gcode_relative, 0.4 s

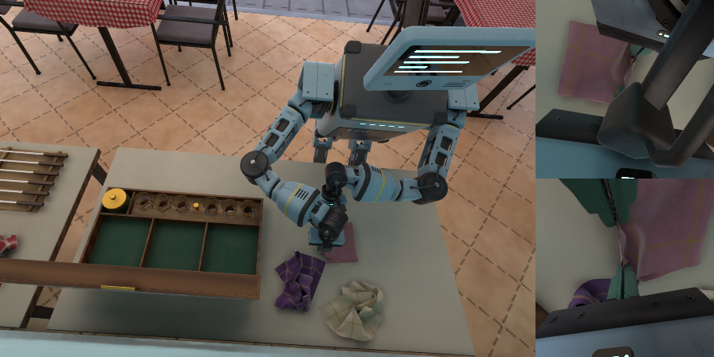R 541 -177 30, 7 4 -100, 0 100 4, 2. L 455 -168 56, 45 0 -89, 0 -100 0, 2. Base. Camera 847 -415 1022, -50 3 -86, -5 100 6

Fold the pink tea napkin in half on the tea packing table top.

T1 G91 G1 X9.3 Y16.9 Z27.3 A-2.3 B0.1 C0.7 S4.9
T2 G91 G1 X1.4 Y17.6 Z21.3 A-0.1 B0.0 C1.6 S0.0
